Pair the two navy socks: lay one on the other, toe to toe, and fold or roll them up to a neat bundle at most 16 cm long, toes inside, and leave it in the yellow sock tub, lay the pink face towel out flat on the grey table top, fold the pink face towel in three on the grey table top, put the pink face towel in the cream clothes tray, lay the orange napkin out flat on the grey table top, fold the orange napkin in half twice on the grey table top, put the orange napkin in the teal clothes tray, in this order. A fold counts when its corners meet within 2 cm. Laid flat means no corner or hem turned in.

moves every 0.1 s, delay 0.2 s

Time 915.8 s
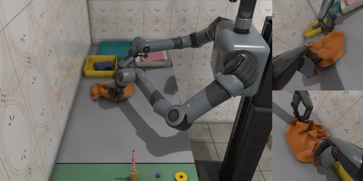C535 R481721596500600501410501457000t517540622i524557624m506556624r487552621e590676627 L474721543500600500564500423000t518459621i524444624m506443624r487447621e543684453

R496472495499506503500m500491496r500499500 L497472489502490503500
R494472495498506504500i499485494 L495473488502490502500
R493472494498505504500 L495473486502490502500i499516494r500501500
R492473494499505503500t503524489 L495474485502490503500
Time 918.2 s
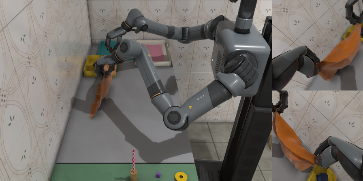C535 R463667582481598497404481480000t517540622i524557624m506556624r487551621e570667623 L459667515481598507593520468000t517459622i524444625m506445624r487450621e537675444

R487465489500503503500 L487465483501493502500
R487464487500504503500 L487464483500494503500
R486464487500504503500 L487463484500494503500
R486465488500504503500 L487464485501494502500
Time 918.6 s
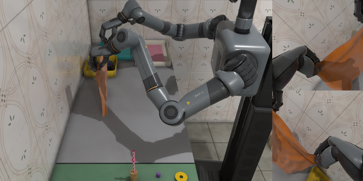C535 R457654578478597498404478484000t517540622i524557624m506556624r487551621e560660619 L454653509478597506595523477000t517459622i524444625m506445624r487450621e532668445

R488472492500503502500 L489472489500495502500
R491480495500502501500 L493480493500497502500
R496489498499502501500 L497489497
hold
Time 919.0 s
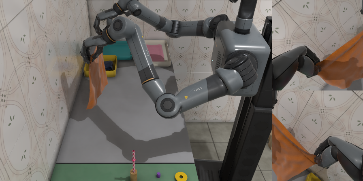C535 R452641574475597499404475488000t517540622i524557624m506556624r487551621e552654614 L450641504475597505595525483000t517459622i524444625m506445624r487450621e528661446

hold
hold
hold
hold
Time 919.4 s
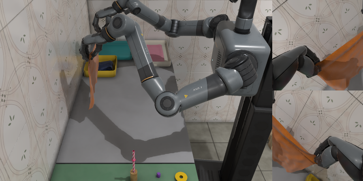C535 R452640574475597498404475490000t517540622i524557624m506556624r487551621e552654614 L449640504475597505595526483000t517459622i524444625m506445624r487450621e528660446

L500500499
hold
hold
hold
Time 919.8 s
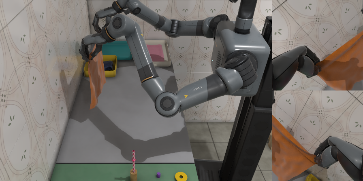C535 R452641574475597498404474490000t517540622i524557624m506556624r487551621e552654614 L449640503475597505595526483000t517459622i524444625m506445624r487450621e528660446

hold
hold
hold
hold
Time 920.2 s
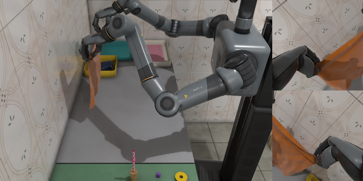C535 R452641574475597498404475490000t517540622i524557624m506556624r487551621e552654614 L449640503475597505595526483000t517459622i524444625m506445624r487450621e528660446

hold
hold
hold
hold
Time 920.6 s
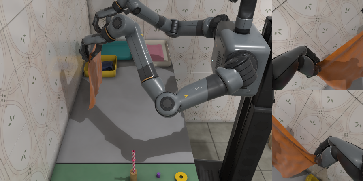C535 R452641574475597498404475490000t517540622i524557624m506556624r487551621e552654614 L449640503475597505595526483000t517459622i524444625m506445624r487450621e528660446

hold
hold
hold
hold
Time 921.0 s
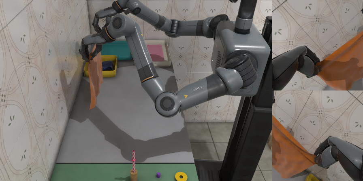C535 R452641574475597498404475490000t517540622i524557624m506556624r487551621e552654614 L449640503475597505595526483000t517459622i524444625m506445624r487450621e528660446

hold
hold
hold
hold
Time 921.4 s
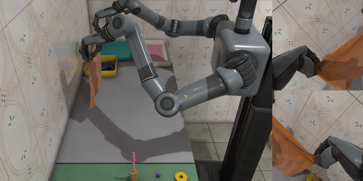C535 R452641574475597498404475490000t517540622i524557624m506556624r487551621e552654614 L449640503475597505595526483000t517459622i524444625m506445624r487450621e528660446

hold
hold
hold
hold
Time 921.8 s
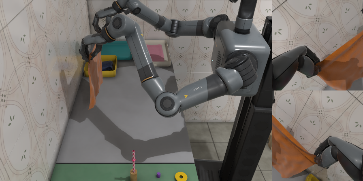C535 R452641574475597498404475490000t517540622i524557624m506556624r487551621e552654614 L449640503475597505595526483000t517459622i524444625m506445624r487450621e528660446

hold
hold
hold
hold
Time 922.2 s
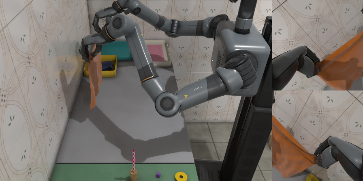C535 R452641574475597498404475490000t517540622i524557624m506556624r487551621e552654614 L449640503475597505595526483000t517459622i524444625m506445624r487450621e528660446

hold
hold
R496500500 L497502499
R491500500501500499500 L493505499
R487501500501501499500 L488508500500500499500
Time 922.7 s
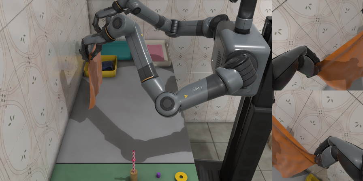C535 R451641574475597498404474490000t517540622i524557624m506556624r487551621e552653614 L449640503475597505595526483000t517459622i524444625m506445624r487450621e528660446

R485502500500502499500 L484510501500501499500
R485504500500502499500 L484513501500501498500
R486507500500502498500 L485516500500501498500
R491509499500502498500 L490519499499501499500
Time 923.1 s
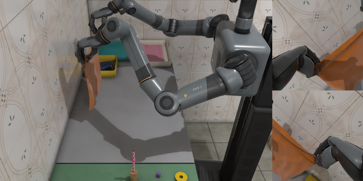C535 R444642574477597499403477492000t517540622i524557624m506556624r487551621e548651611 L442645504477597505596523482000t517459622i524444625m506445624r487450621e528660447

R497513499500502498500 L496523497499501498500
R505519498500501498500 L505526496500501498500
R512526497500501498500 L511527496500500497500
R516529498501500497500 L515526497499500497500
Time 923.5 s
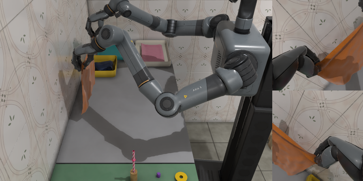C535 R444649573480598500402480494000t517540622i524557624m506556624r487551621e548653609 L442656502480598504596520481000t517459622i524444625m506445624r487450621e530663446

R518530499501500497500 L516524497499500497500
R517528498500500496500 L516524497499500497500
R517525498500500496500e512510507 L516524497499500496500e510511491
R517522497500500496500 L516523497499500495500
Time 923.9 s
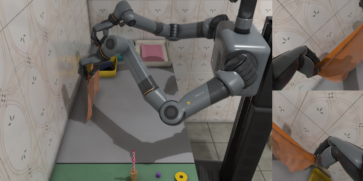C535 R452662573485599500401485494000t517540622i524557624m506556624r487551621e553660612 L449667501485599503597516481000t517459622i524444625m506445624r487450621e534671443

R519522497500500495500 L517522497499500495500
R520523497500500495500 L518522498499500496500
R521523497500500495500 L519522499499500496500
R521523498500500496500 L520522498499500496500
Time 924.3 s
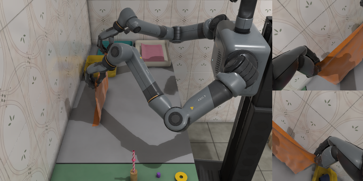C535 R460672571491600500401492494000t517540622i524556624m506556624r487551621e559665615 L456676500491600502598509481000t517459622i524444625m506445624r487450621e539676440

R521523498500500496500 L520521498499500495500
R521524497501500495500 L520520498499500495500
R520523497501500495500 L519520498499500496500
R520522497500500495500 L519520497499500495500
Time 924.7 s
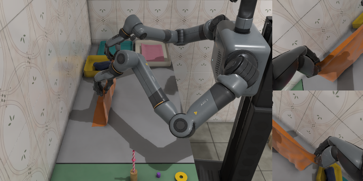C535 R468681571497600501400497494000t517540622i524556624m506556624r487551621e565670617 L464684500497600501598503481000t517459622i524444625m506445624r487450621e545681437

R520522497500500494500 L519520497499500494500
R521522498500500493500 L520520498498500494500
R521522498500500493500 L519521499498500493500
R521522497500500493500r500499500 L519521499498500493500
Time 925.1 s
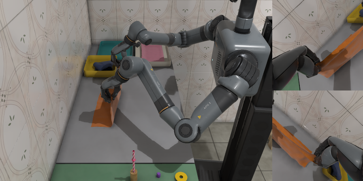C535 R478692569506600501400507494000t517540622i524556624m506555624r487551621e570673618 L474694499506600499598494481000t517459622i524444625m506445625r487450621e550685435

R521523497501500493500 L519520499499500493500r500501500
R521523497501500492500 L520519498499500493500
R521522497500499492500 L521520498498500492500t503476489
R521522497500500493500 L521519498498500492500
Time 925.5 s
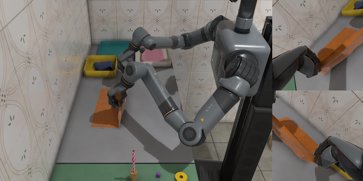C535 R488701568517599502402517494000t517540622i524556624m506555624r487550621e575676619 L482703498516599497597484481000t517459622i524444625m506445625r487450621e554689435

R521521497500500493500e509503503 L521517498498500493500i499517493
R522519497500500492500 L521515497499500493500
R524518497501500492500 L522515496498500492500
R524518497501500491500 L523514496498500491500t503475488i499518492
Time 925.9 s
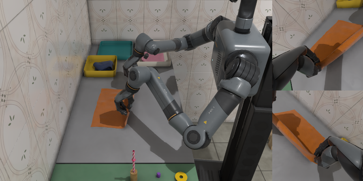C535 R496709567526596502404526494000t517540622i524556624m506555624r487550621e579678620 L491710497525597495595474481000t517459622i524444625m506445625r487451621e559692434

R523517497500500490500 L524512497498500491500
R521514498500500491500 L523510498498500491500e507502497
R519511498501500492500 L521509499498500492500
R517508498501500493500 L517508498499500493500
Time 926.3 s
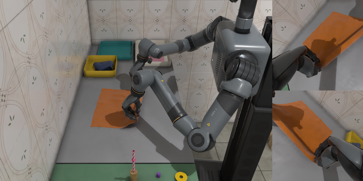C535 R508717566540592503409540494000t517540622i524556624m506555624r487550621e583680620 L502715496539592492590460482000t517459622i524444625m506445625r487451621e563693433

R515507498500500494500 L514506498499500494500
R512505499500500496500 L511504498499500496500
R508504499500500497500 L508503499499500497500
hold
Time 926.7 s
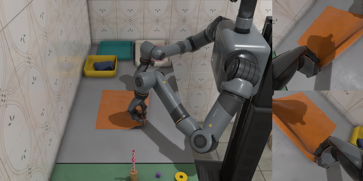C535 R514719565546589504412546495000t517540622i524556624m506555624r487550621e585681621 L508717495545589491587454483000t517459622i524444625m506445625r487451621e565694433

R501501500 L501500500
hold
hold
R501499500
hold
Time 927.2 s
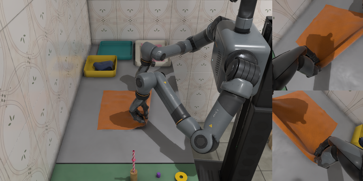C535 R515720565548588504412548495000t517540622i524556624m506555624r487550621e585681620 L509718495546588490587453483000t517459622i524444625m506444625r487451621e566695433

hold
hold
R502503500 L502503499
R505505500500500501500 L505505499500501501500
R508508499500500502500 L509508499500501502500
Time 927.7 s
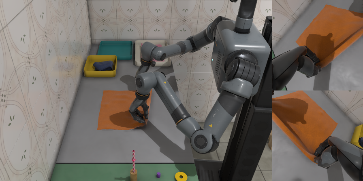C535 R515720565548588504412548495000t517540622i524556624m506555624r487550621e585681621 L509718495546588491587453483000t517459622i524444625m506444625r487451621e566695432

R509509499500500503500 L511509499501500503500
R510511499500500504500 L510511499501500503500
R508510498500500504500 L507509500501501503500
R505508499500500504500 L504508500501500504500
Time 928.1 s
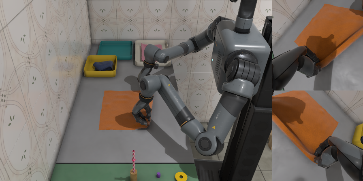C535 R518724565544590503410544495000t517540622i524556624m506555624r487550621e590682622 L513722495543590491588456482000t517459622i524444625m506445625r487451621e571696430

R502505500500500506500 L501507499501500506500
R500503501500500507500 L499505499501500507500
R500502501499500508500 L498504500502500508500
R499502501499500509500 L497504501502500509500
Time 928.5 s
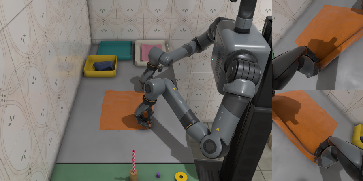C535 R519727565536593503407536495000t517540622i524556624m506555624r487550621e595682623 L513725494535593492591464481000t517459622i524444625m506444625r487451621e575696427

R498501500500500509500 L497503500502500509500
R498501500500500509500 L497502500502500508500
R499502500500500509500 L498502500502500508500
R500502500499500509500 L499502500502500509500
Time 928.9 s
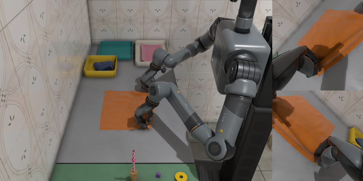C535 R518727565524597503403524494000t517540622i524556624m506555624r487550621e601682624 L512727495523597495595476480000t517459622i524444625m506444625r487451621e580696424

R500501500499500509500 L499502499502500509500
R500501501500500508500 L499501499502500508500
R500501500500500507500 L499501500502500508500
R500501500500500506500 L499501500501500506500
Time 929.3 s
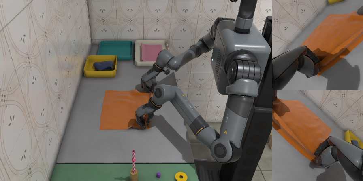C535 R518728565511599502401511494000t517540622i524556624m506555624r487550621e607682624 L511727495511599498597489480000t517459622i524444625m506444625r487451621e585696421

R500500500500500505500 L499501500501500504500
hold
hold
R500501500
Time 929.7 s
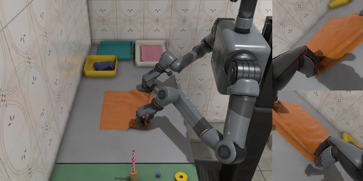C535 R518728565504600502400504494000t516540622i524556624m506555624r487550621e610682624 L510727495504600499598496480000t517459622i524444625m506444625r487451621e587695420

Rm500491496
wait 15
L500501500
R500501500e500495501 Le501495498
Re501491499 Le502490499
Re502488497 Le504486500
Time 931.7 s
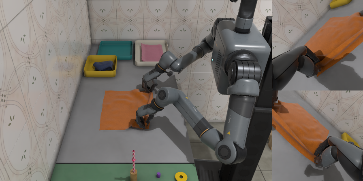C535 R518728565504600502400504494000t517540622i524556624m506555624r487550621e610682624 L510728495504600499598496480000t517459622i524444625m506444625r487451621e587695420

Re503487496 L500502500e505484500
R500501500e503486496 Le505483500
Re503486495 Le505482501
Re503486495 L500501500e505482501
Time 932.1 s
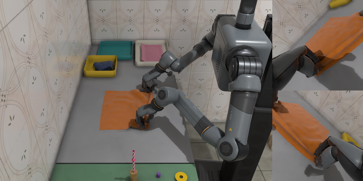C535 R518728565504600502400504494000t517540622i524556624m506555625r487550621e611676623 L510728495504600499598496480000t517458622i524444625m506444625r487451621e589688420

Re503487496 Le504484501
Re502489496 L500500500e503486501
R500500500e502491497 Le503489501
hold
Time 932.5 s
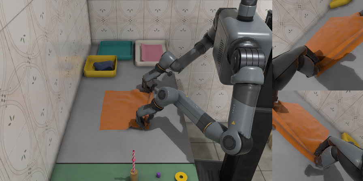C535 R518728565504600502400504494000t517540622i524556624m506555624r487550621e612670621 L510728495504600499598496480000t517458622i524444625m506444625r487451621e590681421

hold
hold
hold
hold
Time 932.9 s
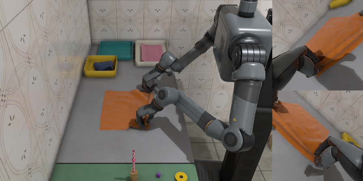C535 R518728565504600502400504494000t516540622i524556624m506555624r487550621e612669621 L510728495504600499598496480000t517458622i524444625m506444625r487451621e591680421

L500500499500500501500
R500500500499500503500 L501501499501500504500
R501501500499500506500 L501501500501500506500
R503501501500500507500 L502501500501500507500
R502501501500500507500 L502502500502500507500
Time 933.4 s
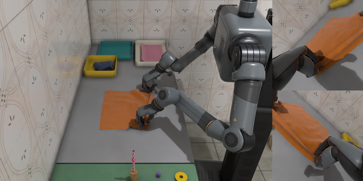C535 R517728565501600501400501494000t516540622i524556624m506555624r487550621e615669620 L510728495500600500598499480000t517458622i524444625m506444625r487451621e593680421

R501502500499500507500 L502502499502500507500
R501502500499500507500 L502502499501500506500
L501502500501500504500
hold
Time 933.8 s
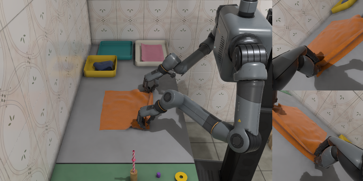C535 R518728565491600500401491494000t516540622i524556624m506555625r487550621e621670619 L511728495490600502597510480000t517458622i524444625m506444625r487451621e598679420

R500502500
hold
Rt504524489
R501502500t503519492i499488495m500494497r500503501 L501501500t503481491i499514494m500506496r500497500
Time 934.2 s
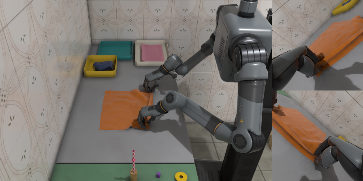C535 R518728565488599500401488494000t516540622i524556624m506555625r487550621e621670619 L511728495488599503597512480000t516458622i524444625m506444625r487451621e599679420

R502501500t502504498i500498499m500502499r499508501 L503501500t502496498i500502498m500498499r499492500
R504501500t501490501i501508500m500510499r499515500 L505501500t501511501i501492500m500491500r499489500
R504501500t500486502i501511501m500511500r499512500 L506500500t500515502i501489500m500490500r499486501
R504500500t500483503i501512501m500510501r499508499 L506499500t500518502i501488500m500491500r499489500
R504500500t499485502i501506501m500504501r500505500 L506500500t499516502i501494500m500496500
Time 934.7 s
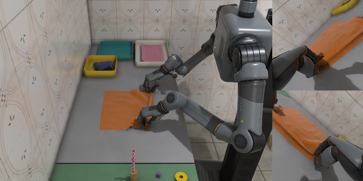C535 R519728565488599500401488494005t517539621i525560624m506561624r486560621e622670619 L512728495488599503597512480004t517461621i525440624m506439624r486442621e600679419

Rt500487501i500501500 L504501500t500513501i500499500
Rt500489501 Lt500510501
L501502500
R501503500
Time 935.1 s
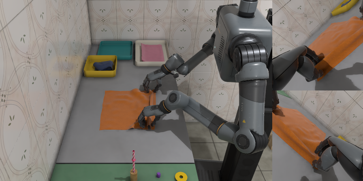C535 R520727565488599500401488494026t517525623i525568625m506567625r486567621e623669619 L514727495488599503597512480026t517476623i525433624m506433624r486433621e601679419

Lt500505501
R502503501t499489500i500505500m500506500r499506500 L502502500t500511500i501493500m500493500r499493500
R503502501t499484500i501509500m500510500r499510500 L505502501t500516500i501490500m500490500r499490500
R503502501t499483500 L509502502t500516500
R503502501t500487500 L510503502t500513500
